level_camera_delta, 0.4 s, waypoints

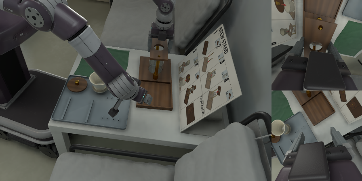R 50 685 593, 27 81 52, 89 0 -46, 92. L 151 690 884, 0 100 0, -100 0 6, 80. Base. Camera 844, 5 74 67, 100 -6 0

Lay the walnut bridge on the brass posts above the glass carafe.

R500500500 L499504500500500500490
